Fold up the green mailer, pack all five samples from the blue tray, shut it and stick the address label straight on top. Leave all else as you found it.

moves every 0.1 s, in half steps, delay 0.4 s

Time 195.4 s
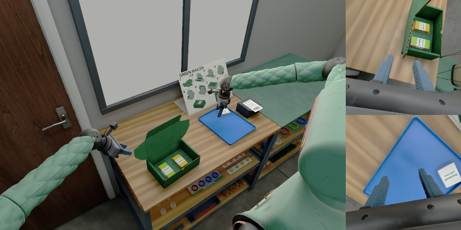C542 R574734511489599498500502600060e688631464 L450709410551577539563498423040e398636267

R528510550502482498500e468518514
R508500513e477510509
hold
hold
hold
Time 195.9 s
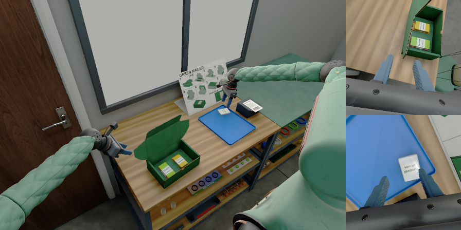C542 R590739539489599495471501596060e687635465 L450709410550577539563498423040e398636267

hold
hold
R498496498
R498496498
hold
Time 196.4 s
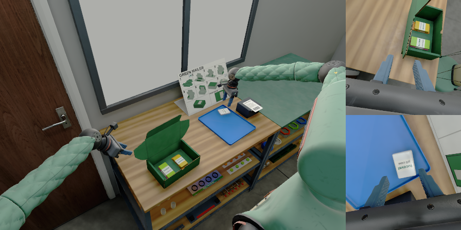C542 R591740541490599496468501595060e686636465 L450709410551577539563498423040e398636267

hold
R499534496500500500512
R498570498500502500500
R498576500e456534517
R498562502 Le500506518
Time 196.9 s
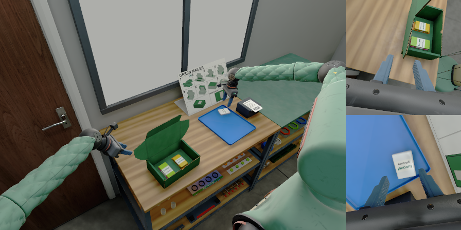C542 R591740541490599496468501595060e686636465 L450709410551577539563498423040e398636267

R500540500
R499522496
R499512496
R500512496
R500508496
